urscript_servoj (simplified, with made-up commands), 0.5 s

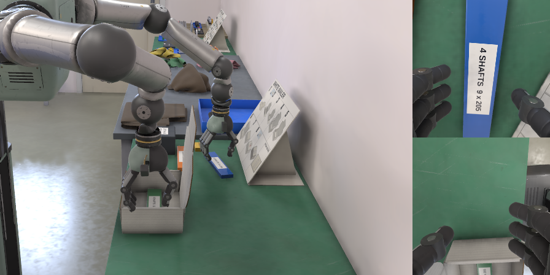R joints 100 55 -120 135 -71 -11 -14, 357 -250 168, 1 0 -100, -100 -1 -1, 61, tips 0 -40 144, 23 38 146, 0 39 147, -23 38 146. L joints 84 39 -119 69 -58 6 -44, 587 348 50, 0 0 -100, 98 22 0, 66, tips 0 43 145, 23 -41 146, 0 -41 147, -23 -41 147. Torso joints 797. Base. Camera 392 -1400 758, 8 93 -35, 100 -7 4
right: servoj([1.7533, 0.9674, -2.0917, 2.3598, -1.2333, -0.1985, -0.2429])
right: rq_move(132)
right: set_thumb([0.000, -0.040, 0.144])
right: set_index([0.023, 0.038, 0.146])
right: set_middle([0.000, 0.039, 0.147])
right: set_ring([-0.023, 0.038, 0.146])
left: servoj([1.4669, 0.6786, -2.0698, 1.2110, -1.0105, 0.1127, -0.7621])
left: rq_move(121)
left: set_thumb([0.000, 0.043, 0.145])
left: set_index([0.023, -0.041, 0.146])
left: set_middle([0.000, -0.041, 0.147])
left: set_ring([-0.023, -0.041, 0.147])
set_torso([0.797])
set_base([0.000, 0.000, 0.0000])

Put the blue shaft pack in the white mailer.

right: set_thumb([0.000, -0.041, 0.144])
right: set_middle([0.000, 0.038, 0.147])
right: set_ring([-0.023, 0.039, 0.146])
left: servoj([1.3994, 0.6405, -2.0744, 1.1361, -0.9567, 0.1125, -0.7798])
left: rq_move(119)
left: set_index([0.023, -0.042, 0.147])
left: set_middle([0.000, -0.042, 0.147])
left: set_ring([-0.023, -0.042, 0.147])
set_base([0.000, 0.000, 0.0002])
